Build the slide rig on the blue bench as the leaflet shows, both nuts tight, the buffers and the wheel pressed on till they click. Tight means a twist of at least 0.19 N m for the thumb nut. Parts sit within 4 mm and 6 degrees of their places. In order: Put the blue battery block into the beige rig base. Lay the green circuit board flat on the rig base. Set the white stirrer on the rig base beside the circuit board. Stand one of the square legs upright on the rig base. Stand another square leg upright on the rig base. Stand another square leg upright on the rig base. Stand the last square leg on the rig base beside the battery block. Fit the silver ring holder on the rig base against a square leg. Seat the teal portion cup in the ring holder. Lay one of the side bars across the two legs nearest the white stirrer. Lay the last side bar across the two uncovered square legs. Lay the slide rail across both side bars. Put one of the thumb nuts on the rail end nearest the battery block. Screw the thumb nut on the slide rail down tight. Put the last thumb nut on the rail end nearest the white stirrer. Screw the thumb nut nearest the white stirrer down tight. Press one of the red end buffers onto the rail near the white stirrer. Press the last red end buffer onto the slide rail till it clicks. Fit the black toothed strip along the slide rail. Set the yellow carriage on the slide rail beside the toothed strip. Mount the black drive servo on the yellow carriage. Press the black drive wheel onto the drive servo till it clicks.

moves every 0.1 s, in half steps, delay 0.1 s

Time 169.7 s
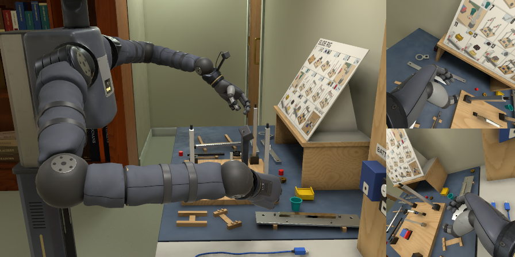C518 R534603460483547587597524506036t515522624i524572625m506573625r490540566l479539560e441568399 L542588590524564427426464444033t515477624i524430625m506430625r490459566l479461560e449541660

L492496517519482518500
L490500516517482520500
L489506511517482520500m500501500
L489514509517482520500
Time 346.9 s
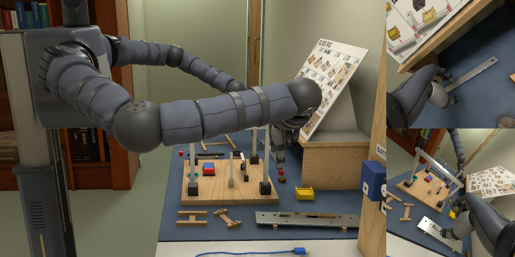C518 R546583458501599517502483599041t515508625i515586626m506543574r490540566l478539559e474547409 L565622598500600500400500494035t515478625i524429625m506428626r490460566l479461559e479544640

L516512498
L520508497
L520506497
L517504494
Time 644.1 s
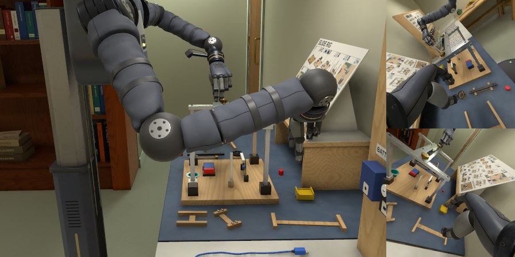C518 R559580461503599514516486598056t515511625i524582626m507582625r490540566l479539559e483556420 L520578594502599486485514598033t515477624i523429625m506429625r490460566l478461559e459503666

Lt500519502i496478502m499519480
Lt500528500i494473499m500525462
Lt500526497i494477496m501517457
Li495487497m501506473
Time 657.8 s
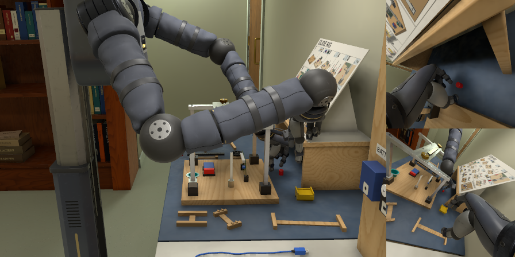C518 R559580461503599514516486598056t515511625i524582626m507582625r490540566l479539559e483557420 L567626542495599512420503440019t515477625i515430625m506456574r490460566l478461560e524534584

L504506501506510503500
L504506499507510504500t500499500i500501500
L507506493506508506500
L508506489506506506500t500498500
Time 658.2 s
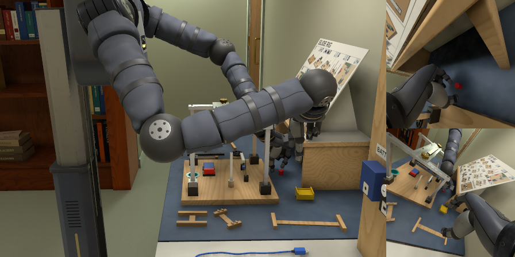C518 R559580461503599514516486598056t515511625i524582626m507582625r490540566l479539559e483557420 L568627542493598517416504447018t515476625i515430625m506456574r490460566l478461560e523535581

L508506489506506506500t500499500i500501500
L507506490506506506500
L507504493504504504500e493514487
L504502496e491516494
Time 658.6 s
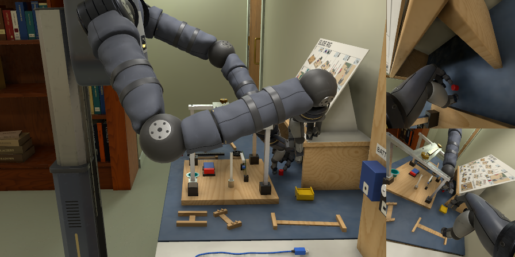C518 R559580461503599514516486598056t515511625i524582626m507582625r490540566l479539559e483557420 L570629540490597522413502450017t515475625i515431625m506456574r490460566l478461560e522537577

L503502500
L501500501500500500500
L499500499
hold
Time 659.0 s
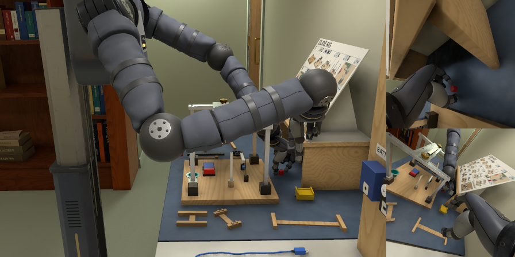C518 R559580461503599514516486598056t515511625i524582626m507582625r490540566l479539559e483556420 L570629540489597522413501451017t515475625i515431625m506456574r490460566l478461560e522538576

L500500500
hold
Lt500495500i500505500
hold
Lt500495500i500505500
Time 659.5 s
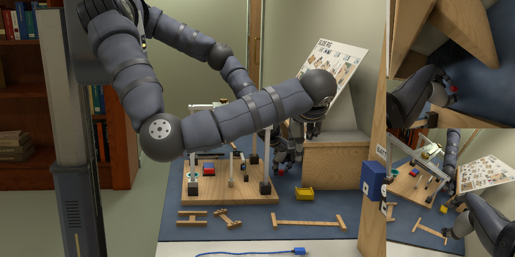C518 R559580461503599514516486598056t515511625i524582626m507582625r490540566l479539559e483556420 L570629539489597522413502451013t515473625i515433625m506456574r490460566l478461560e522538576

Lt500495500i500505500
Lt500496500i500505500
Lt500495500i500505500
Lt500497500i500502500
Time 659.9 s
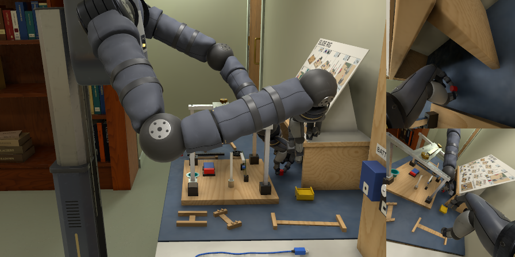C518 R559580461503599514516486598056t515511625i524582626m507582625r490540566l479539559e483556420 L570629539489597522413502451005t515468625i515439626m506456574r490460566l478461560e522538576

Lt501496498i501505498r500500499l500500499
Lt500494498i501506498m500500497r500500497l501500497
Lt500493498i501507498
Lm500500497r500500497l501500497
Lm500500497r500500497
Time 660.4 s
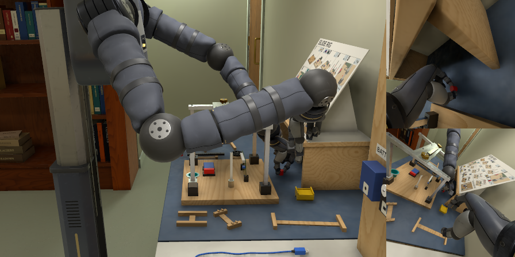C518 R559580461503599514516486598056t515511625i524582626m507582625r490540566l479539559e483556420 L570629540489597522413502451004t515467624i516440625m506456571r490460563l479461557e522538576

Lt501493498m500500497l500499498
hold
Lm500500497r500499498l500499499
L500498500
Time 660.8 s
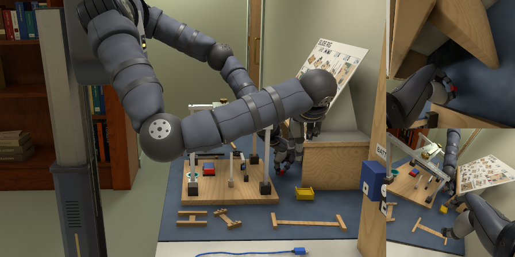C518 R559580461503599514516486598056t515511625i524582626m507582625r490540566l479539559e483556420 L570629540489597522413502451004t515466624i516440626m506456568r490460560l479460555e522538576

L497494500
L496490501e500504514
L496490504499498499500e497508520
L494492506497494497500e499506518
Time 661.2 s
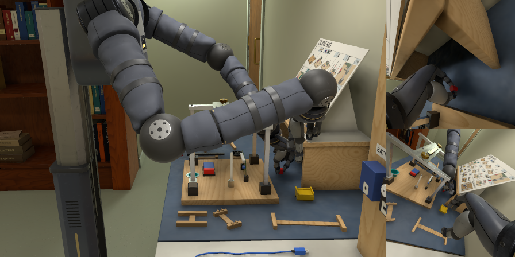C518 R559580461503599514516486598056t515511625i524582626m507582625r490540566l479539559e483557420 L570627540489597522413502450004t515466624i516440626m507456566r490459559l479460554e522539579

L496492504496492496500e500500514
L494494503493492496500
L493496502493492496500
L494496503494492494500
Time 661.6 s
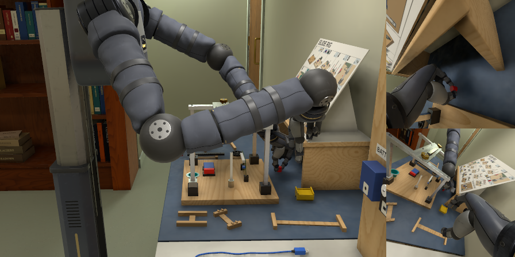C518 R559580461503599514516486598056t515511625i524582626m507582625r490540566l479539559e483557420 L568626540491598517416502445004t515466624i516440626m507456566r490459559l479460554e522539582

L494496503494490494500
L494494503493490496500
L492494503494492497500
L492496503496492496500
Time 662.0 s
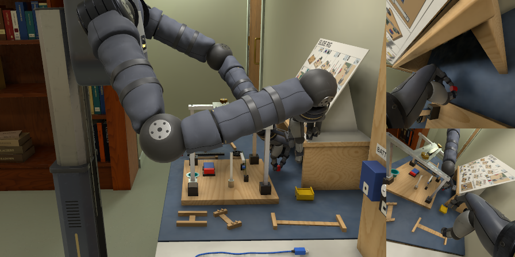C518 R559580461503599514516486598056t515511625i524582626m507582625r490540566l479539559e483557420 L567625541493599512420502440004t515466624i516440626m507456566r490459559l479460554e522539584

L493498502496492496500
L496498501494494497500
hold
L497500500499498499500
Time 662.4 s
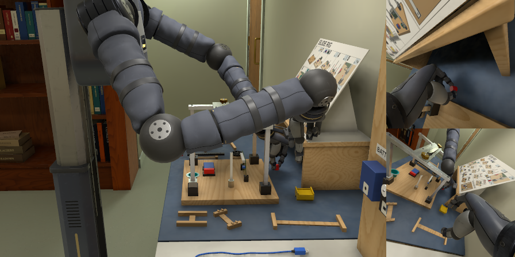C518 R559580461503599514516486598056t515511625i524582626m507582625r490540566l479539559e483557420 L566625541496600508423502436004t515466624i516440626m507456566r490459559l479460554e521539587

hold
hold
hold
L496496499500498500500
L490492493499496501500
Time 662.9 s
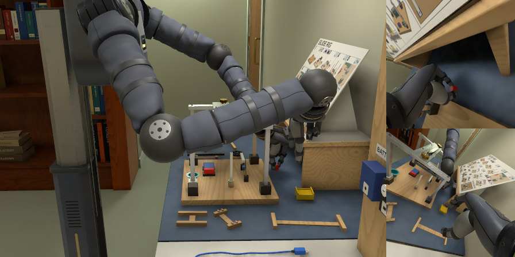C518 R559580461503599514516486598056t515511625i524582626m507582625r490540566l479539559e483557420 L566625541496600508424502435004t515466624i516440626m507456566r490459559l479460554e521539587

L486488489499492501500
L481484488500490503500
L480480486500492503500
L483476486500494500500
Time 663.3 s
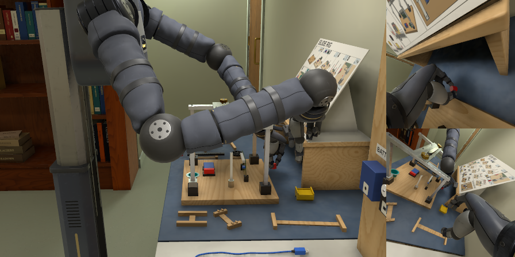C518 R559580461503599514516486598056t515511625i524582626m507582625r490540566l479539559e483557420 L563622539494600507427501431004t515466624i516440626m507456566r490459559l479460554e521539586

L490474490500494500500
L494472492
L497474492500496500500e507484496
L498478493
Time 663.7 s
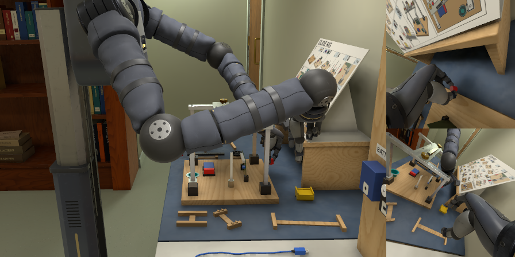C518 R559580461503599514516486598056t515511625i524582626m507582625r490540566l479539559e483557420 L560616536494600507430501428004t515466624i516440626m507456566r490459559l479460554e523537585

L497484494
L499490496
L500494500
hold
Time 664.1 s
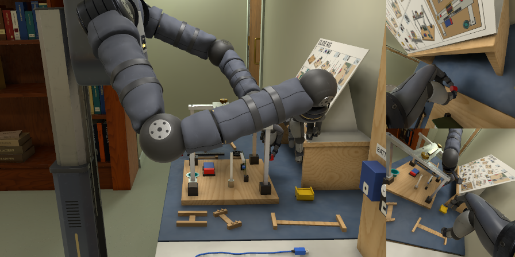C518 R559580461503599514516486598056t515511625i524582626m507582625r490540566l479539559e483557420 L560613535494600507431501428004t515466624i516440626m507456566r490459559l479460554e523536585

L500500500500498500500
hold
hold
L500488500
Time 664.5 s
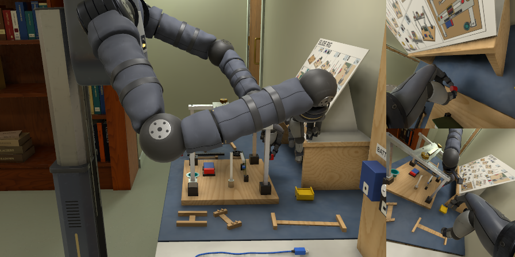C518 R559580461503599514516486598056t515511625i524582626m507582625r490540566l479539559e483557420 L560613535494600507431501427004t515466624i516440626m507456566r490459559l479460554e523536585

L499474499
L500460497501500501500
L500450497503500500500
L500446497
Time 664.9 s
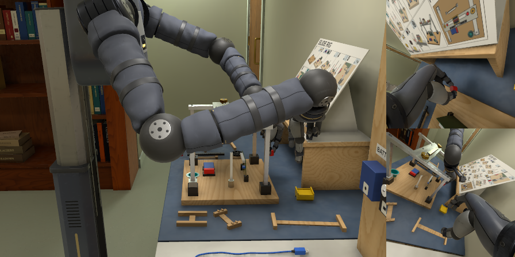C518 R559580461503599514516486598056t515511625i524582626m507582625r490540566l479539559e483557420 L560606534494600508432501427004t515466624i516440626m507456566r490459559l479460554e525532586

L499446499501500501500e511468505
L500446500501500501500
L500446503
L499446501
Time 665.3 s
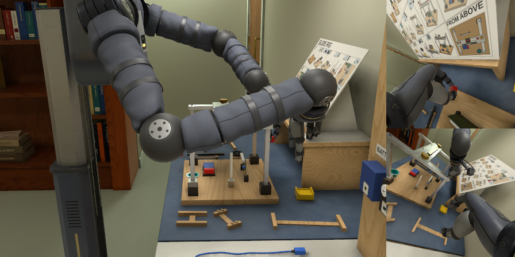C518 R559580461503599514516486598056t515511625i524582626m507582625r490540566l479539559e483556420 L560594534494599509431502427004t515466624i516440626m507456566r490459559l479460554e527526588

L499446499501500501500
L500448497e511458500
L501450499e513444498
L500448497e511442497
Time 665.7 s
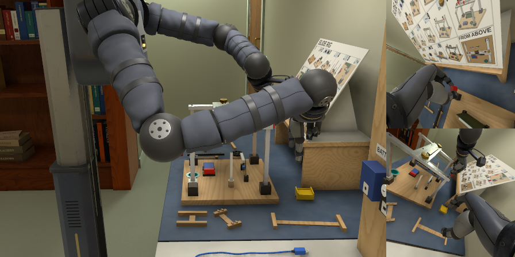C518 R559580461503599514516486598056t515511625i524582626m507582625r490540566l479539559e483556420 L560583534493599509431502427004t515466624i516440626m507456566r490459559l479460554e529517588

L499448496500502500500e510442496
L491450492501508501500e507442496
L483450489501512501500e506438491
L479452485504516501500e503438489
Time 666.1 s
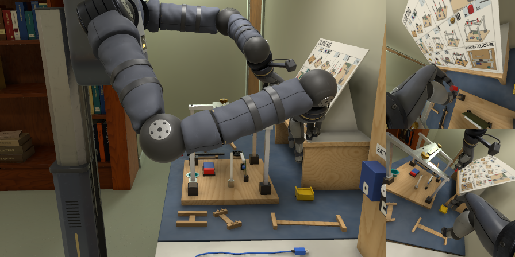C518 R559580461503599514516486598056t515511625i524582626m507582625r490540566l479539559e483557420 L559571533493599510428502430004t515466624i516440626m507456566r490459559l479460554e531504587

L479454482504518501500e500442489
L476464479503520503500e498456490
L467480479503522503500e498478490
L464486476503524503500
